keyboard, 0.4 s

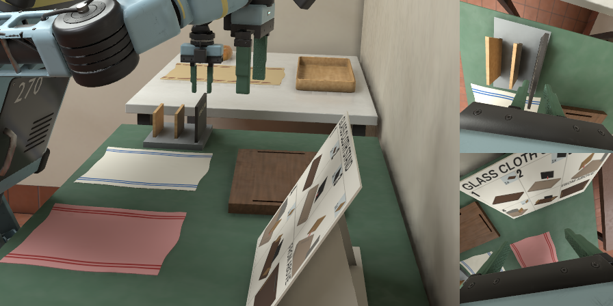R 41 236 1212, 0 100 0, -24 0 -97, 110. L -66 431 2062, 1 100 -1, 99 -1 -11, 30. Base. Camera 579, 1 29 96, 100 -3 0

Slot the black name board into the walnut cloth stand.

L> a1 f10 w4
